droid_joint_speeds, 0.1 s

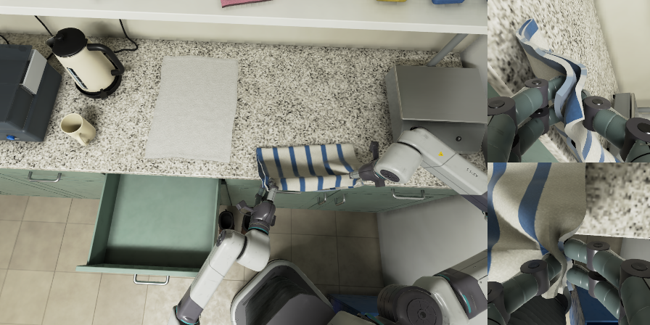R joints 93 115 -74 125 -91 96 -43, 314 -516 1020, 5 -16 -99, -60 -79 10, 0, tips 0 -13 145, 12 4 146, -12 5 145. L joints 58 6 -61 102 -150 52 0, 496 -273 1018, 49 -78 -39, -11 -50 86, 0, tips 0 9 146, 12 -7 148, -12 -6 147. Torso joints 229. Camera 414 -78 1854, 22 -21 -95, -67 -74 1

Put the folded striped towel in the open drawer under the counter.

[0.08, -0.18, 0.35, 0.16, 0.14, 0.29, 0.40, 1.00, 0.000, 0.000, 0.000, 0.000, 0.000, 0.000, 0.000, 0.000, 0.000, 0.41, 0.16, 0.03, 0.12, 0.34, 0.32, -0.41, 1.00, 0.000, 0.000, 0.000, 0.000, 0.000, 0.000, 0.000, 0.000, 0.000, 0.000]
